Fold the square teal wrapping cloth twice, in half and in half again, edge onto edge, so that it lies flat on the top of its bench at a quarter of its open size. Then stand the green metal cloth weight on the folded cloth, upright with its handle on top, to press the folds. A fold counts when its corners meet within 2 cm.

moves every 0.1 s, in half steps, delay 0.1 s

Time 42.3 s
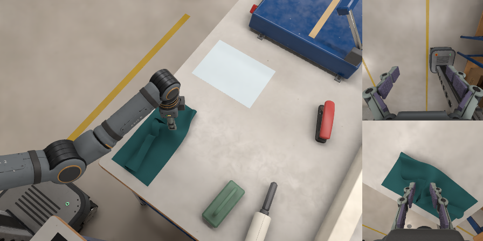C566 R497727354508600501502501400036e428685306 L307688432500600500581500441106e243600392

R499504498498458501500
R500504500498458501500
R500502500498458501500
R499502498500458500497
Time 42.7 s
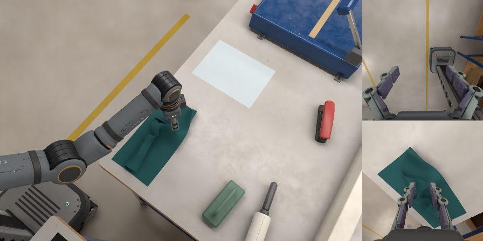C566 R498728355507600502529500404036e429684306 L307688432500600500581500441106e243600392

R499502498500458500500
R499502498498458501500
R501502497498458501500
R499504498498458501500
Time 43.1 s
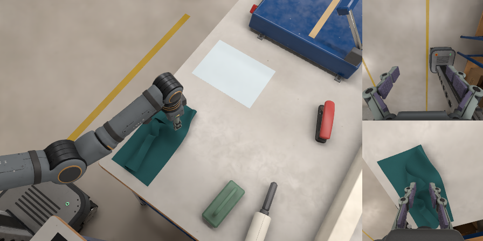C566 R498729355506600503554499416033e429684306 L307688432500600500581500441106e243600392

R501514497501464502500
R502524499500472500497
R504534499500484500500
R501536497
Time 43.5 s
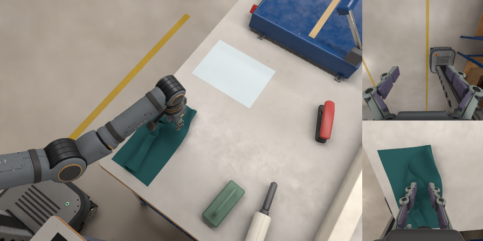C566 R499732355504600504571500430030e429683307 L307688432500600500581500441106e243600392

R499524498
hold
hold
hold
hold
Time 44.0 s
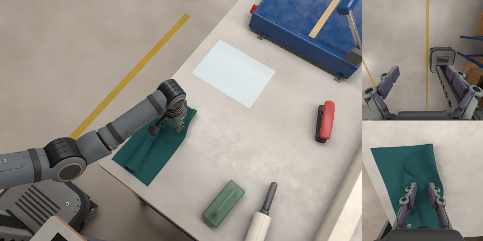C566 R499737355504600504572500431030e429683307 L307688432500600500581500441106e243600392

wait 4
R497500499
R496502499
hold
R496500499501500502490
R494498500501500502490
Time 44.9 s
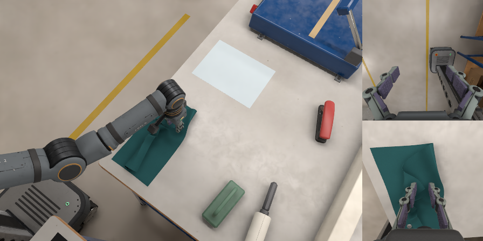C566 R499737355504600504572500431030e429684307 L307688432500600500581500441106e243600392

R494498502500500500490
R492498503500500500490
R492498503500500500490
R491498503
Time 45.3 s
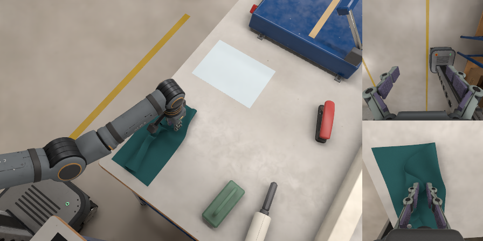C566 R498737355503600504572500431017e428684307 L307688432500600500581500441106e243600392

R491498503500500500494
R491498503500500500495
R491498503
R492498503
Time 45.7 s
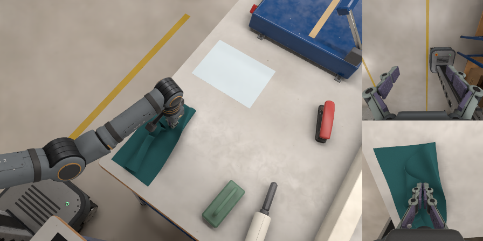C566 R497737356503600504572500431002e428685308 L307688432500600500581500441106e243600392

R494498502
R496496501
R497494499
R498492501
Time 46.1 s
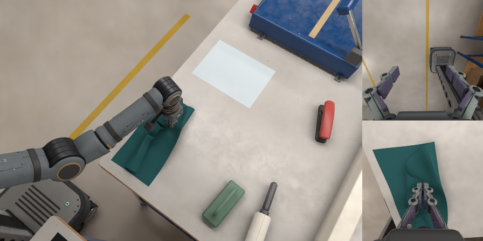C566 R496737357503600503572500431002e427685308 L307688432500600500581500441106e243600392

R498490501499500498500
R496482506498500494500
R495476510496500489500
R494480508
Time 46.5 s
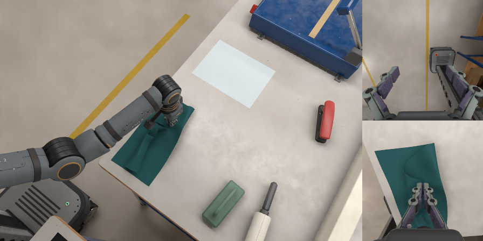C566 R496736358505600503572499431002e427685308 L307688432500600500581500441106e243600392

hold
hold
hold
hold
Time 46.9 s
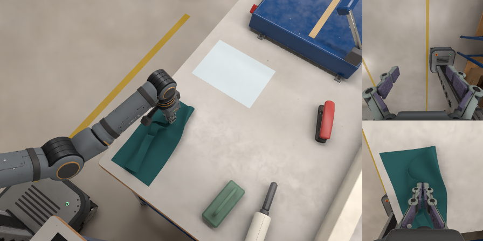C566 R495733359508600502572495431002e426686309 L307688432500600500581500441106e243600392

hold
hold
R499476509503502490500
R497456522508506480500
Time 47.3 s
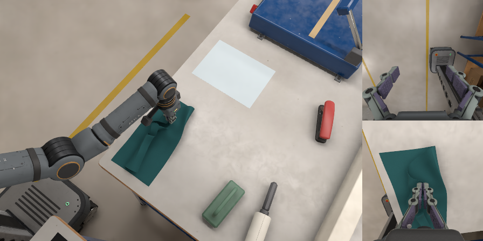C566 R495733359509600502572495431002e426686309 L307688432500600500581500441106e243600392

R492448543508510469500
R489458553507512466500
R489472557506510468500
R493486551504506475500
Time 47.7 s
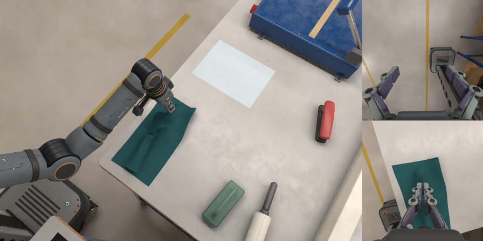C566 R494725367527596505566485426002e423691309 L307688432500600500581500441106e243600392

R495494544503504480500
R496498542501504480500
R495502540501506480500
R493508541501504480500
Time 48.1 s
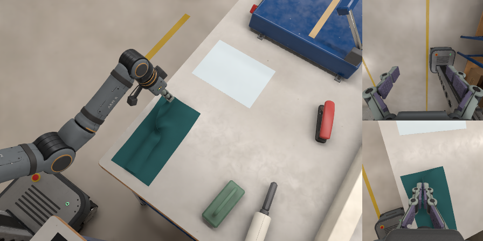C566 R493724376540591505561478424002e417693315 L307688432500600500581500441106e243600392

R493512541501504480500
R494514543501504480500
R494524549501506478500
R494532553500506477500
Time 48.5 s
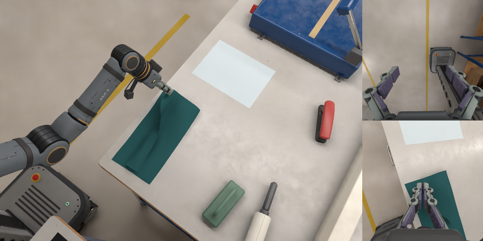C566 R493727384551586504555471422002e412694320 L307688432500600500581500441106e243600392

R492538550498506477500
R492532537498502482500
R495520521
R498508505501500496500
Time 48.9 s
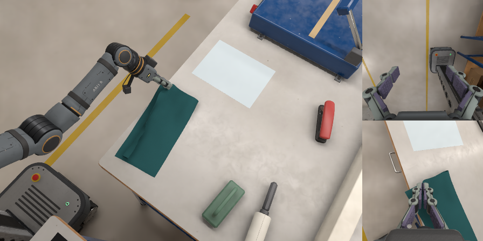C566 R491734393562578502549463421002e406692327 L307689432500600500581500441106e243600392

R499500498
hold
hold
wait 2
R501498496
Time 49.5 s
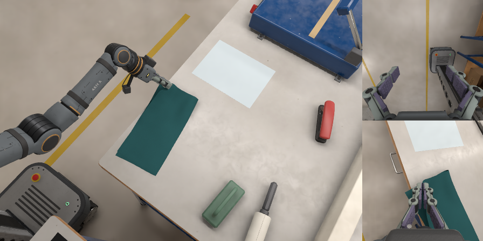C566 R491734394563578502548463421002e406692328 L307688432500600500581500441106e243600392

R502498495
hold
R501498496
hold
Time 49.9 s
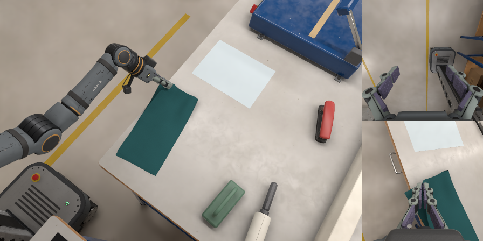C566 R492734393563578502548463421002e406692328 L307688432500600500581500441106e243600392

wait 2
R487500505496502499500
R474504511491502499500
R461506516487504498500
R463508515485504501506
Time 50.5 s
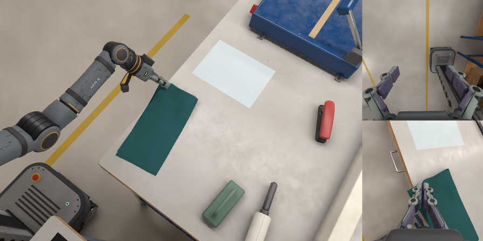C566 R489735395563578498548460422002e405691330 L307688432500600500581500441106e243600392

R472506512
R486504507496502501508
R493500505501500502500
R498498505503500503507
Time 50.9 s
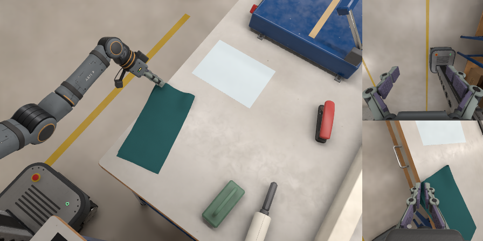C566 R484736398563578493546456423010e403689334 L307689432500600500581500441106e243600392

R498498505506500504500
R496498506508500506500
R493498511511500507500
R493500515513500508500
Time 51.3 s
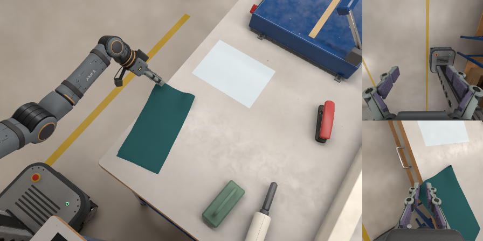C566 R484736399560580496547460422015e403688334 L307688432500600500581500441106e243600392

R491498522516500509500
R491494522519498510500
R492474513521496512500
R497452497522492513509
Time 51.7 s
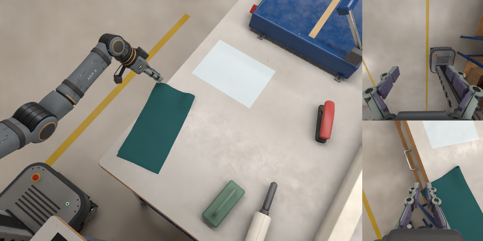C566 R482736404555583505550471418015e404687334 L307689432500600500581500441106e243600392

R501434468523486517500
R503430444522484520500
R501452449516486515500
R501476472
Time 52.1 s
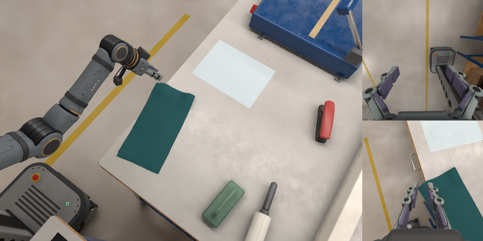C566 R482725398546587521558489420024e406694326 L307689432500600500581500441106e243600392

hold
hold
hold
R499498496
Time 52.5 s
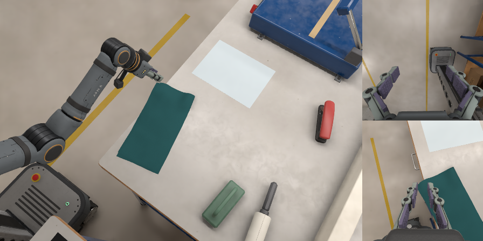C566 R482724397543587523560491421024e408695322 L307689432500600500581500441106e243600392

hold
hold
hold
hold
hold
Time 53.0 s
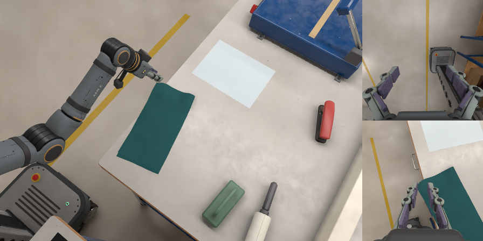C566 R482724396543587523560491421024e408696322 L307688432500600500581500441106e243600392

hold
R499496498
hold
hold
hold
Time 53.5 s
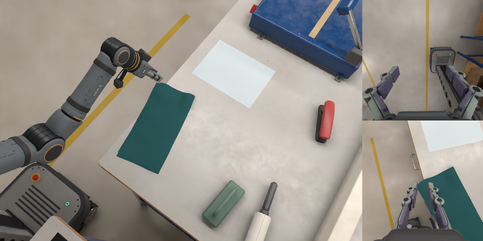C566 R482723397543587523560491421024e408695322 L307688432500600500581500441106e243600392

R531504485503496501476
R563508469505492502500
R589510458507490502500
R593510456509490501500
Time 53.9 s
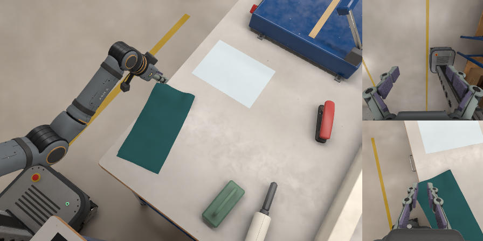C566 R489725394542587526563493422017e412694320 L307689432500600500581500441106e243600392

R589514458510490503500
R580520463510492503500
R559528470509492501500
R538536480506494500500
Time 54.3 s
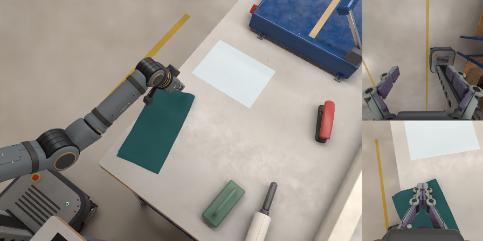C566 R505728387538587532567498426000e421688315 L307688432500600500581500441106e243600392

R517536489
R507530495502498499500
R499524496
R496518495
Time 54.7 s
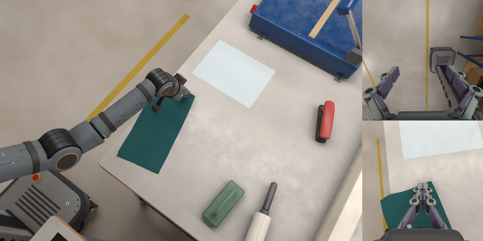C566 R509735385537586535569500428000e424686314 L307688432500600500581500441106e243600392

R495510491
R493502487
R490498478
R485498469
